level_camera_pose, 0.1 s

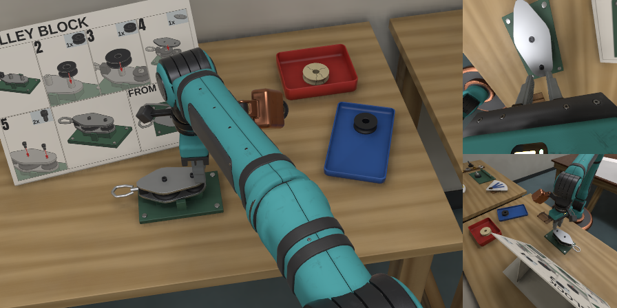R -117 951 831, 0 100 0, -3 0 100, 25. Base. Camera 1877, -5 74 67, 100 6 0
R471738458500600500497500600025 B500500500

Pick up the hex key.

R478739455500600500440500580022
